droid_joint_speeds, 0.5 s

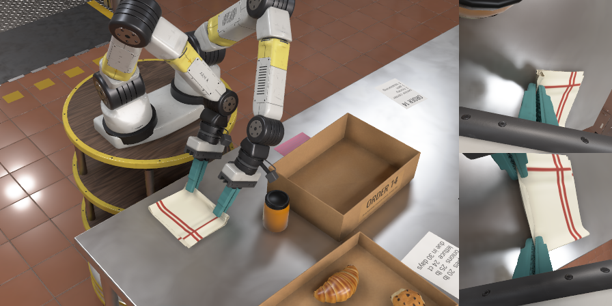R joints 8 28 38 139 -69 63 84, 422 -155 23, 14 -52 -84, 0 -85 53, 3. L joints -3 41 24 105 13 33 9, 544 -155 22, -7 -52 -85, 0 -85 53, 3. Camera 1465 -942 1281, -57 50 -65, 65 76 1

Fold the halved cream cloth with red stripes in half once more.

[0.00, -0.01, 0.01, -0.02, 0.03, 0.01, -0.01, 0.67, 0.00, -0.01, 0.00, 0.00, 0.00, 0.01, 0.00, 0.67]
